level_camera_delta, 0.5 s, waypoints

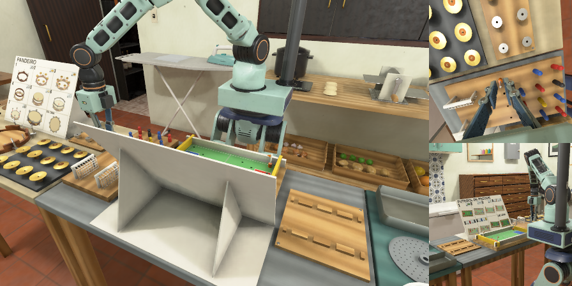R -364 406 708, 0 100 0, 42 0 91, 19. Base. Camera 1296, 1 50 86, 100 -1 0

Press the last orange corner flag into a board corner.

R500499500500501500481 B500500500
